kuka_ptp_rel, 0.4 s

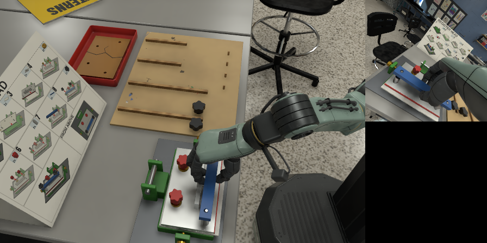R joints -28 10 110 -25 -87 35, 586 192 1020, 6 0 -100, 98 -21 6, 20, tips 20 37 148, 31 76 150, 8 76 149, -13 52 68. Torso joints 784. Base. Camera 669 587 1705, -2 -64 -77, -100 4 0

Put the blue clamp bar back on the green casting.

PTP_REL {A1 0.03, A2 -0.24, A3 -1.25, A4 -0.01, A5 1.29, A6 0.57}
GRIP(4.6)
